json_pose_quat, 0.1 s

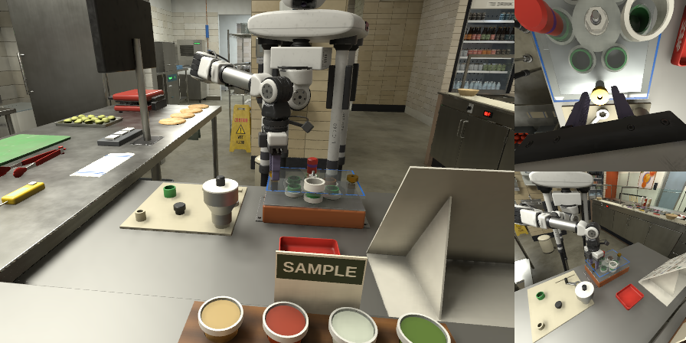R 674 78 105, 0 0 -100, 89 45 0, 40. Base. Camera 1449 338 418, -87 -35 -36, -38 93 1
{"arm": {"position": [0.674, 0.078, 0.105], "rotation": [0.001, -0.526, -0.851, -0.002], "gripper": 0.040}, "base": [0.000, 0.000, 0.000]}

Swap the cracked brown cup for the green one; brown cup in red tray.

{"arm": {"rotation": [0.000, -0.612, -0.791, -0.001], "gripper": 0.019}}
